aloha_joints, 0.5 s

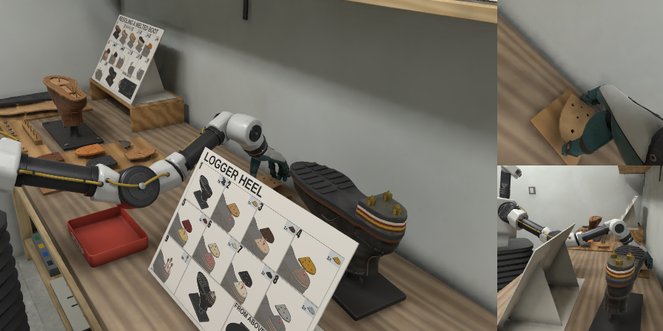R joints 57 48 55 30 -73 2, 563 -673 40, 1 -1 -100, 87 -49 1, 89, tips 17 -5 124, 21 100 126, 4 97 125, -13 107 122, -28 104 102. Torso joints 215. Base. Camera -579 -881 658, 88 20 -44, 24 -97 4
[0.997, 0.838, 0.964, 0.529, -1.276, 0.040, 0.93, 0.017, -0.005, 0.124, 0.021, 0.100, 0.126, 0.004, 0.097, 0.125, -0.013, 0.107, 0.122, -0.028, 0.104, 0.102, 0.215, 0.000, 0.000, 0.000]

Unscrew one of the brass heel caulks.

[1.233, 0.850, 0.644, 0.729, -1.288, -0.569, 0.77, 0.016, 0.002, 0.124, 0.021, 0.103, 0.125, 0.004, 0.091, 0.125, -0.013, 0.107, 0.122, -0.028, 0.104, 0.102, 0.215, 0.000, 0.000, 0.001]
